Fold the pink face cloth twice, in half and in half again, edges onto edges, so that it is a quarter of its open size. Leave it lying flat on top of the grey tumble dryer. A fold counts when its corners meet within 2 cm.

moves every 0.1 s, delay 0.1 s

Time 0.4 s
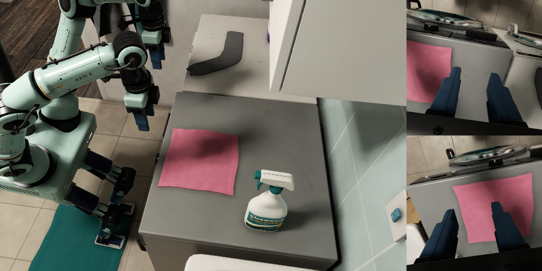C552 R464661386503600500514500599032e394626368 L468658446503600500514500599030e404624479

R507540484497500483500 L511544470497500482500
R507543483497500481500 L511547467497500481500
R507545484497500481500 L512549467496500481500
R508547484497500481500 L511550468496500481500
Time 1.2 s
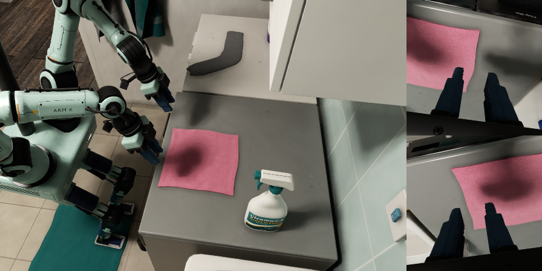C552 R469691376542591493515501599030e376622357 L476689427542591495514499599030e399622482

R504546495499499489500 L506550486498500489500
R502538497499499492500 L504541490498501491500
R501525499500500494500 L502527494
R500512500500500497500
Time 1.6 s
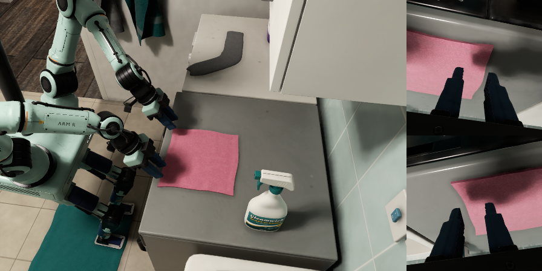C552 R470706374553585492514500599030e376622356 L478705422553585493514500599030e403623479

R500505500
hold
hold
hold
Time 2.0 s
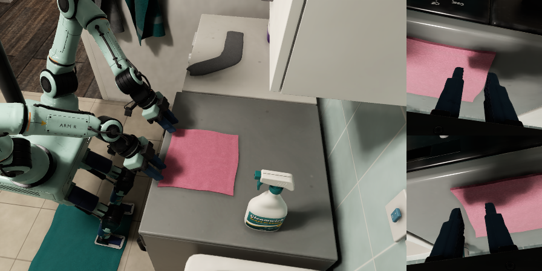C552 R470708374554584492514500599030e377622356 L478708422554584492515500599030e404624478

R502506499499500496500 L502507500500499496500
R504512499498500493500 L504513500499499492500
R505516499498500491500 L505518499499500490500
R504516500499500491500 L505517498498500491500
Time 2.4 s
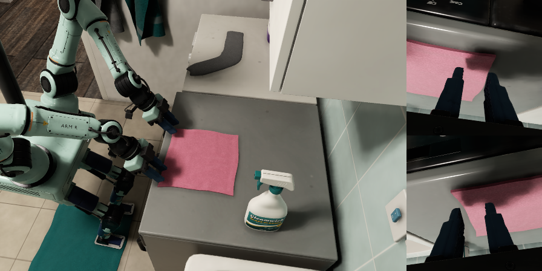C552 R471710374558581491515501599030e378622356 L479710422558581492514500599030e404624477

R503515501 L503515499
R501513501500500496500 L501513499499500497500
R501510501 L500510500
R500506500 L500507500500500499500
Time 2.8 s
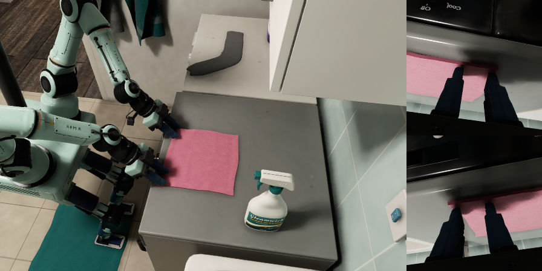C552 R472715374564577490515500599030e380623357 L480715422563577491514500599030e406625475

R500504500
hold
hold
hold
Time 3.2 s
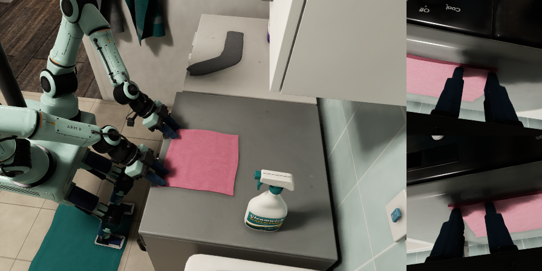C552 R472716374564576490515500599030e381623357 L480715422565576491514500599030e407625475

R500503500500500501490 L500504500500500501490
R500503502500500501490 L500504498500500501490
R501503504500500501490 L500504497500500501490
R501503505500500501490 L500504496500500501490
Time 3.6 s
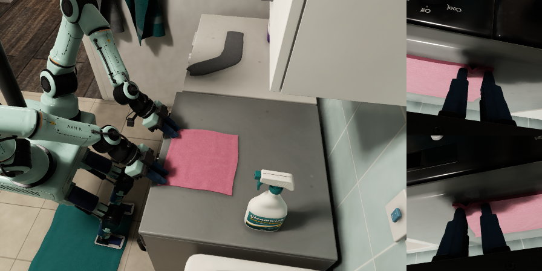C552 R472716375564576491514500599019e381623357 L479715421565576490514500599011e407625475

R501503505500500501491 L500504496500500501494
R501503504500500501495 L500503495501500501495
R501503503500500501495 L499504496
R501503503
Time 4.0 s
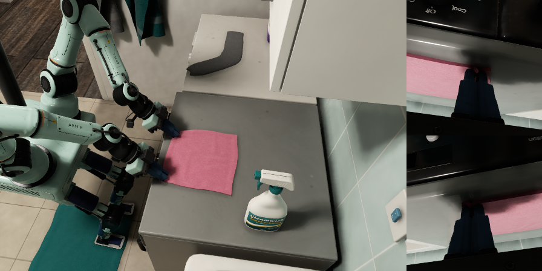C552 R472716376564576490514500599003e382623357 L479715420565576491514500599004e407625474

L499504498500500501500
hold
hold
hold
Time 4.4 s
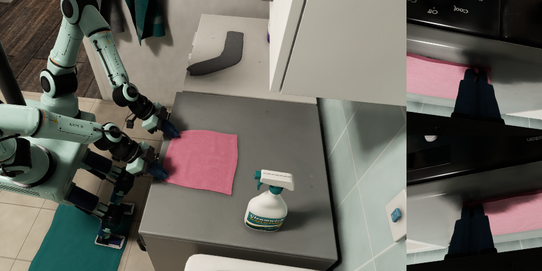C552 R472716376564576490515500599003e382623358 L479715419565576491514500599004e408625473

R495499503 L495500502
R489495506 L489496505
R479494512 L479494511
R472494515 L471494515
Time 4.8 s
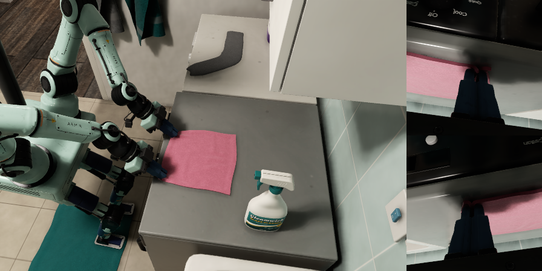C552 R470715377564577491515500599003e381623357 L477715420564576491514500599004e407625474

R472496515 L472496515
R478498511 L478498511
R487500507 L488500506
L494500503
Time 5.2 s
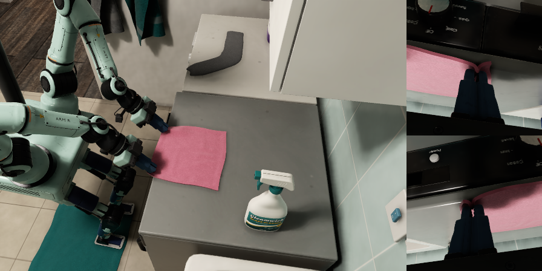C552 R462714382564577491514500599003e375622356 L469713424564576491514500599004e401623480

hold
hold
hold
hold
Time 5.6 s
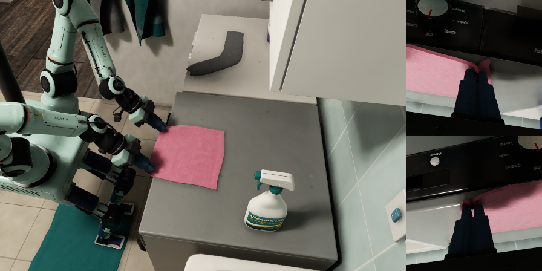C552 R461714382564577491514500599003e375622356 L468714425564576491514500599004e400622481

R503493500500501501500 L502494500500501501500
R505485499501502503500 L505487499500502503500
R511474499501501505500 L511478499501502506500
R517468498501501507500 L516471499501501508500
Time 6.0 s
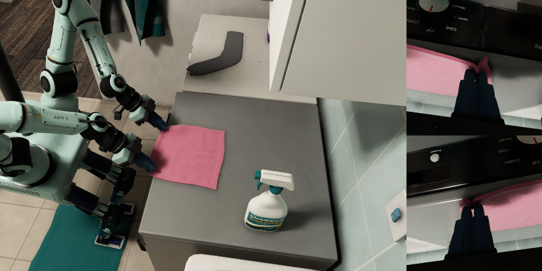C552 R462711382562578490516500599003e374621356 L469711425562578490515500599004e399622481

R527464497502500509500 L525468497502501509500
R535465497502500511500 L532467496502500510500
R542470496503499512500 L539472494502501511500
R547477495502499512500 L543478493502501512500
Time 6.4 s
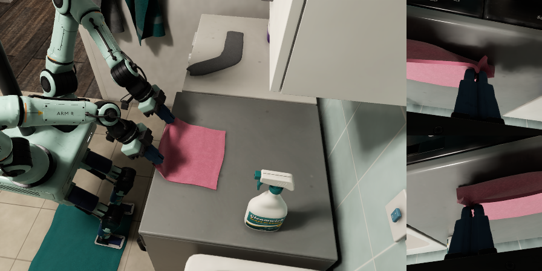C552 R471699381554584491517500599003e375622357 L477701424554584492515500599004e399622481

R550486494502499511500 L546488493502501512500
R551495493502500511500 L547496493502500512500
R551504493502500511500 L547504493502500511500
R549512493502500511500 L545511493502500511500
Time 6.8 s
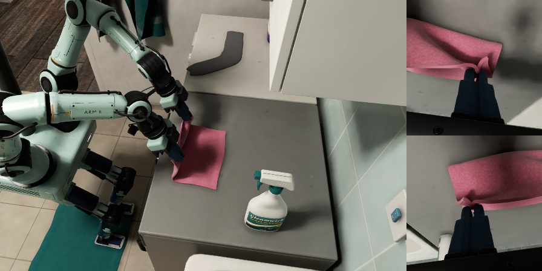C552 R487695379542591493516500599003e390626362 L492696422541591494516500599004e410627474

R545521494502500511500 L542519494502500511500
R540527495502500511500 L538524495501500511500
R532531497502500510500 L531528497501500510500
R525531497502500509500 L524528498501500509500
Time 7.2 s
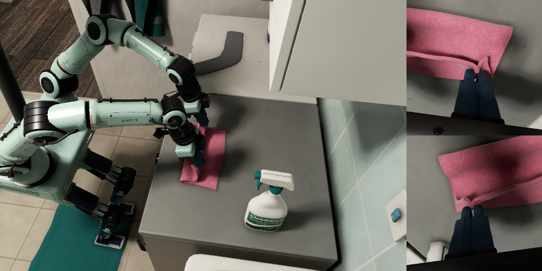C552 R502702377529596495516500599003e409637367 L506703420529596495516500599004e425638464

R516527499502500507500 L516525499501500507500
R510522499501500505500 L510521499501500506500
R505514500 L505513499
L502507500
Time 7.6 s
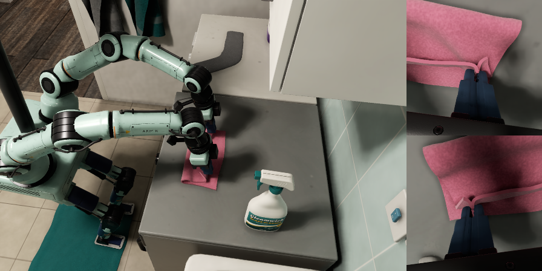C552 R508711377521598497516500599003e421649370 L512711420520598496516500599004e433650458

hold
hold
hold
hold
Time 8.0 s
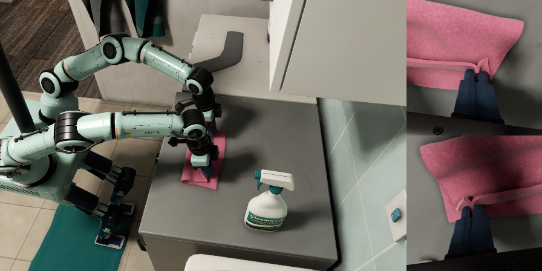C552 R508712377520598497516500599003e422651371 L512712420519598497516500599004e434651457

R501500498500500501519 L502500501500500500518
R502500496500500500500 L504499502
R507499493500500498500 L509498504500500498500
R512495491499500495500 L514495505499500495500
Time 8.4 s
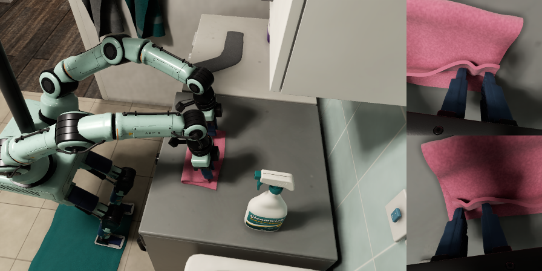C552 R508712376520598497516500599022e422651371 L513712420520598497516500599022e435652457

R518490489498500491500 L520490505499500491500
R520484487498500489500 L523484501498500488500
R506475481498500491500 L512478490498500490500
R486469474 L498474476
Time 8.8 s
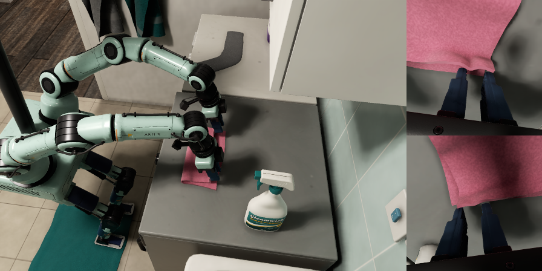C552 R514708373529596495516500599022e422652370 L519708422529596495516500599022e435652458

R466468466 L485477462499500496500
R455472461 L480484452500500497500
R450477459501500501500 L478492447500500497500
R448481459 L479497444500500497500
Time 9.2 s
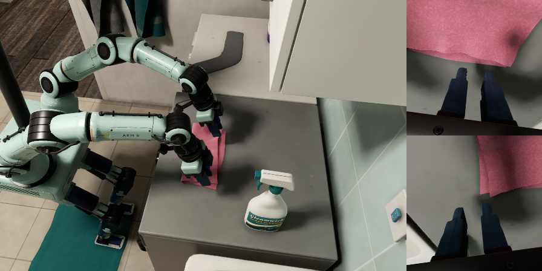C552 R504698362532595495516500599022e412641363 L515701409534594494516500599022e432649453

R447483458500499502500 L479500443500500497500
R446484458500499502500 L479502443500501497500
R446485458 L480506443499501497500
R448486459500500503500 L483510446
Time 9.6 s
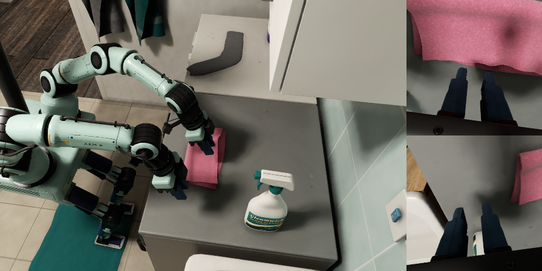C552 R486692347531595495515500599022e396631355 L508701390537593494517499599022e429650443

R456488466 L487513455
R467491474 L492514467500500499500
R480495484 L496510481
hold
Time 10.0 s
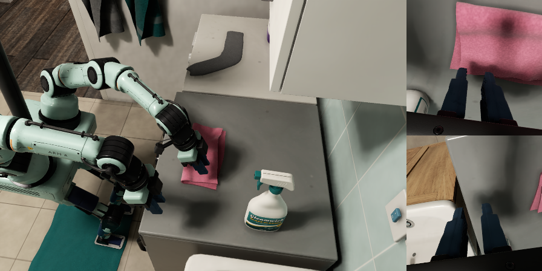C552 R473688336529596495515500599022e383626352 L504705376538592494517500599022e428655432

L500502497
L500501499
hold
hold
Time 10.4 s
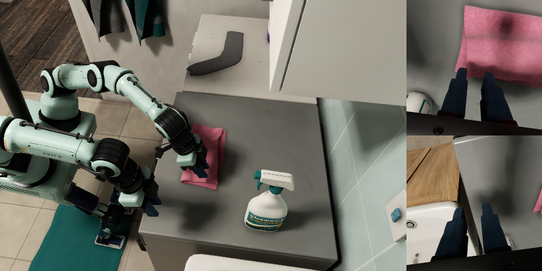C552 R471688335529596495515500599022e381625352 L504706374539592494517500599022e427657430

L500508502500500500509
L500515503
L500521505500501501500
L500521504
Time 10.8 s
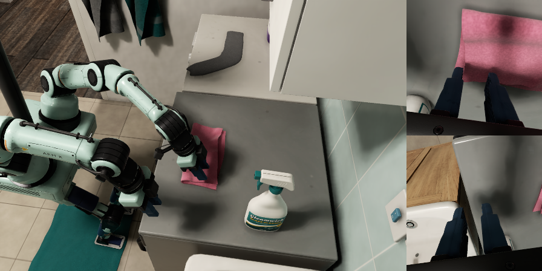C552 R471688335529596495515500599022e381625352 L504709375539592494517500599031e428656431

L500519503
L500516502
L500511501
L500508501
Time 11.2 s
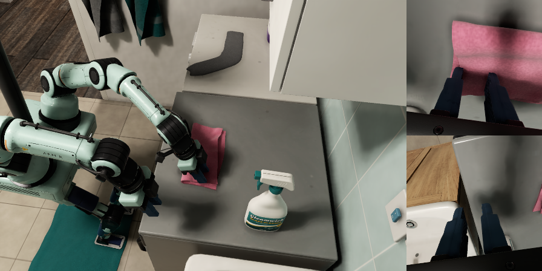C552 R471688335529596495515500599022e381625352 L504715376538592493518500598031e428656432

hold
R500500500 L500505500500500500500
hold
hold
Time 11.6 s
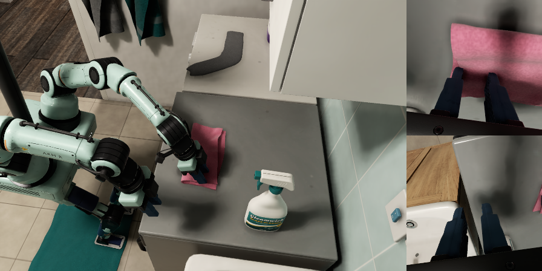C552 R471688335529596495515500599022e381625352 L504716376538592493518500598031e429656433

hold
L500504502500500501490
L501504504500500501490
L501504506500500500490
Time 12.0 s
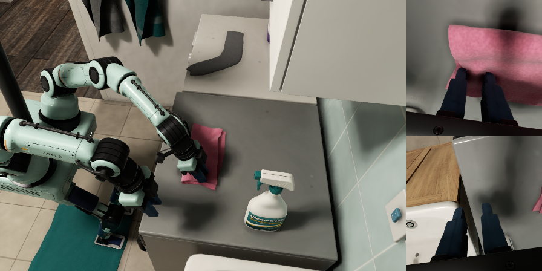C552 R471688335529596495515500599022e381625352 L504716376538592493518501598021e428656433

L501504507501500500490
L501504506501500500493
L501504506501500501494
L501504505
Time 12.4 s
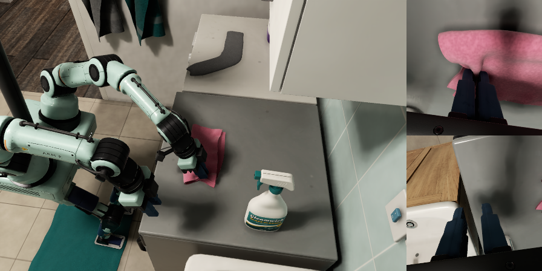C552 R471688335529596495515500599022e381625352 L504716378539592493518500598007e428655434

hold
hold
hold
L500493501497500501500
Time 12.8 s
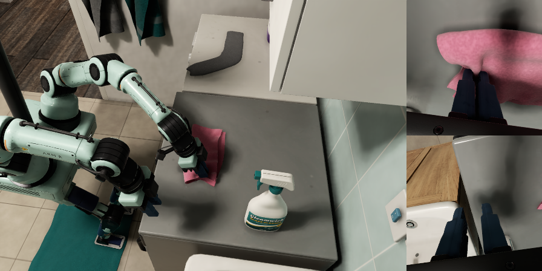C552 R471688335529596495515500599022e381625352 L504716378538592493518500598007e429654435

L500484503493500502500
L501472508487500503500
L502463514482500503500
L504460524479500504500
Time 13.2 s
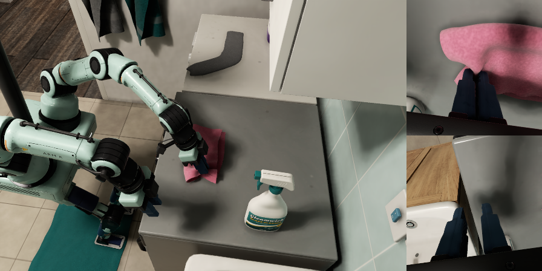C552 R471688335529596495515500599022e381625352 L504710380536592484518510598007e429652439

L506462534477500504500
L508470544477500505500
L509480550476500505500
L509493553476500505500
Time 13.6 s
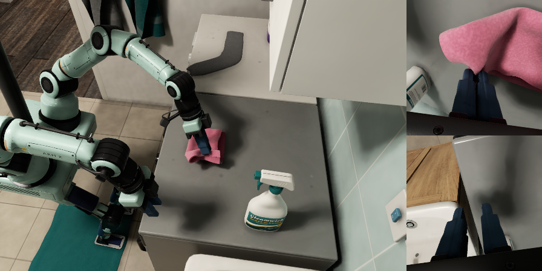C552 R471688335529596495515500599022e381625352 L506699391532586461517535592007e428643457

L509505554476500504500
L508518550477500504500
L507527544478500504500
L506529533481500504500
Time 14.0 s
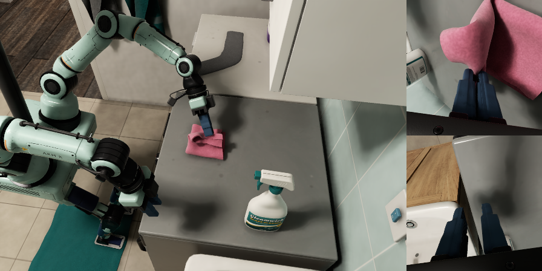C552 R471688335529596495515500599022e381625352 L509701409529574439515559579006e428643478

L505526523485499503500
L503517512
L501509505495500501500
L500503501
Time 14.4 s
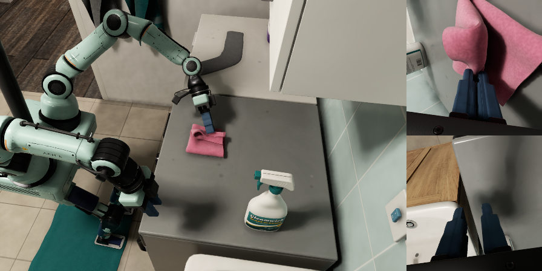C552 R471688335529596495515500599022e381625352 L510709416527565429512571569006e430649490

hold
hold
hold
L500501500504500499524
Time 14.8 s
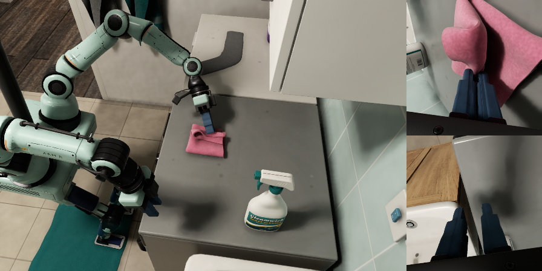C552 R471688335529596495515500599022e381625352 L510709416527564428512572568006e431650491

L500502501509500498500
L500503502514500497500
L501504504518500497500
L502503509521500496500
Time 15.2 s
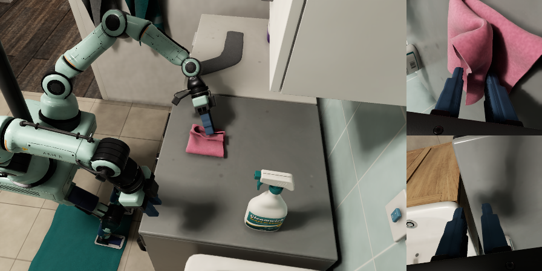C552 R471688335529596495515500599022e381625352 L510710417528570435514564575030e430648489

L503501516521500496500
L504500524518500496500
L506498531514499497500
L507493535512499498500
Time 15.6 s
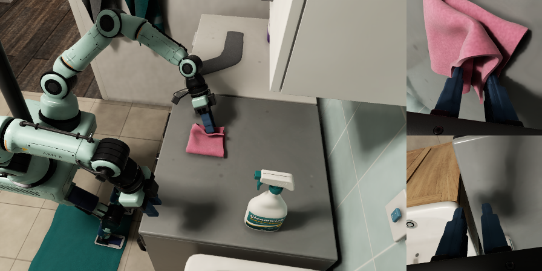C552 R471688335529596495515500599022e381625352 L511710422531582452516545588030e428644482

L507487535512500498500
L501480527514500498500
L495476516515501498500
L486478501518501500500
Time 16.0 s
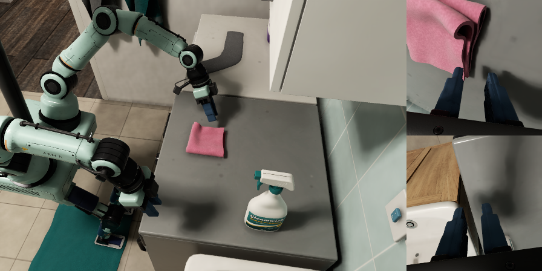C552 R471688335529596495515500599022e381625352 L512706433533587464517532593030e425641482

L479483489520501503500
L473492477520501507500
L471499471520501510500
L474504472516501510500
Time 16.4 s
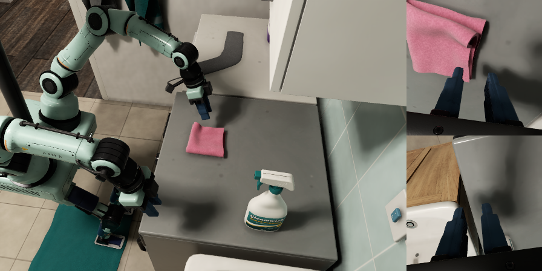C552 R471688335529596495515500599022e381625352 L506701429529594483517512598030e423637475

L479505477513501508500
L487503486
hold
hold
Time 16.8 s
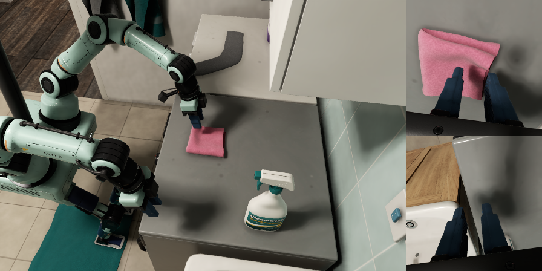C552 R471688335529596495515500599022e381625352 L499702421520598496518500598030e425639465

hold
hold
L501514499
L501527499
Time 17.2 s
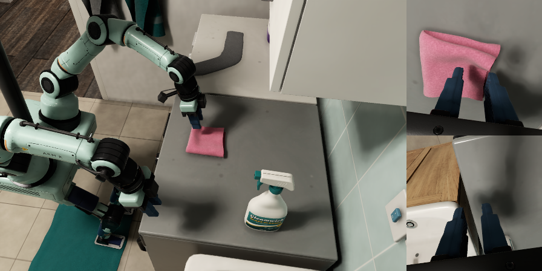C552 R471688335529596495515500599022e381625352 L499702421520598497518500598030e425639465

L501534500
L500530500
L500521500
L500514500
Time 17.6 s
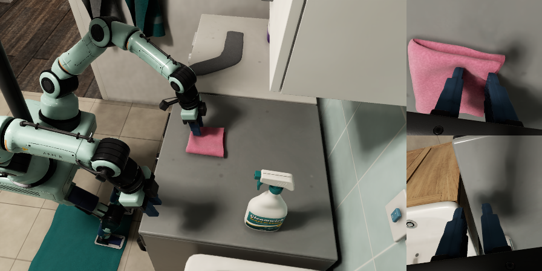C552 R471688335529596495515500599022e381625352 L499712421520598497518500598030e427640465

L500508500
hold
hold
hold
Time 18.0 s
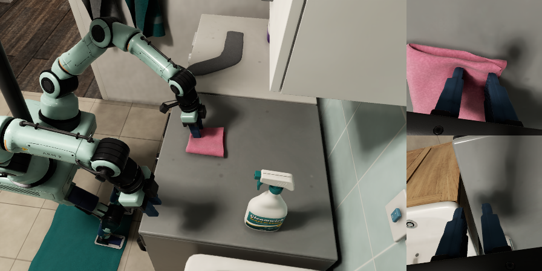C552 R471688335529596495515500599022e381625352 L499714421520598496518500598030e427641465

L500489500
L500474500
L500458502
L500450506
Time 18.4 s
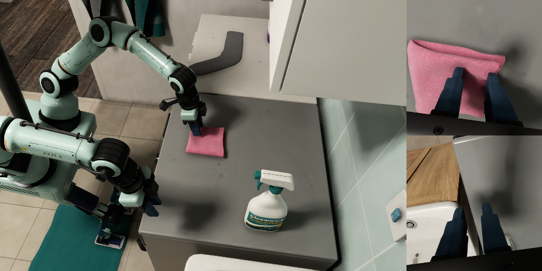C552 R471688335529596495515500599022e381625352 L499710421520598497518500598030e426640465

L500450518
L500457530
L500468543
L499478551
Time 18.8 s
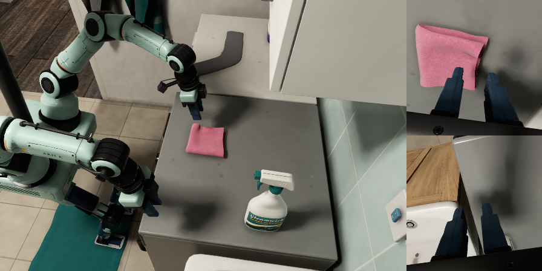C552 R471688335529596495515500599022e381625352 L499694427520598496518500598030e423637467

L499486556
L499490556
L500493548
L500495537
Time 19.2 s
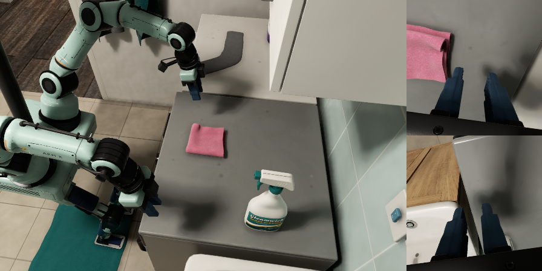C552 R471688335529596495515500599022e381625352 L499689445520598496518500598030e418633476

L500497522
hold
hold
hold
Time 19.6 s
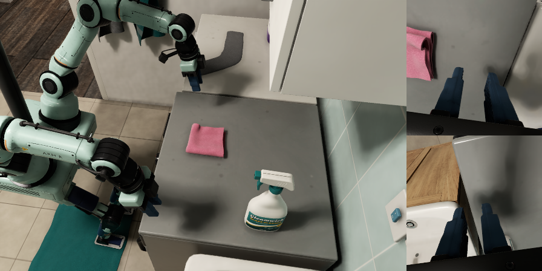C552 R471688335529596495515500599022e381625352 L498688453520598496518500598030e416632480

hold
hold
hold
hold
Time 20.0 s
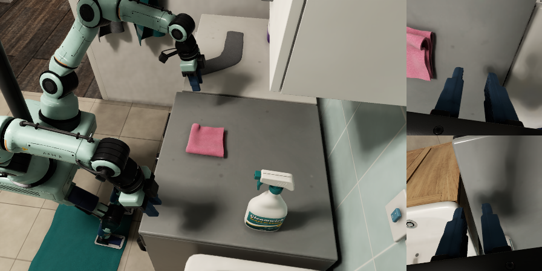C552 R471688335529596495515500599022e381625352 L498688453520598497518500598030e416632480

hold
hold
hold
hold
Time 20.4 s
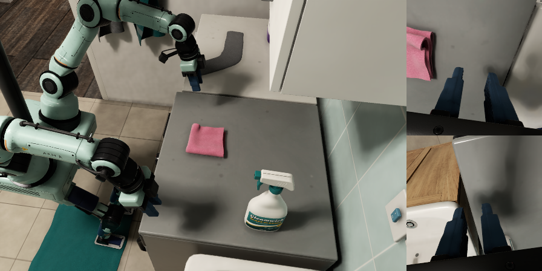C552 R471688335529596495515500599022e381625352 L498688453520598497518500598030e416632480

hold
hold
hold
hold
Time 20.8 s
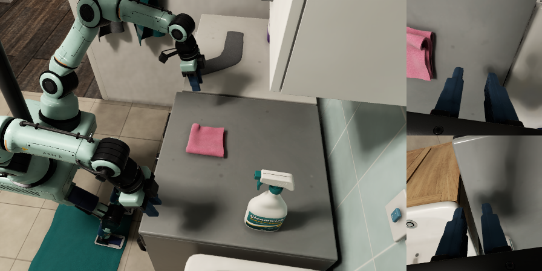C552 R471688335529596495515500599022e381625352 L498688453520598497518500598030e416632480

hold
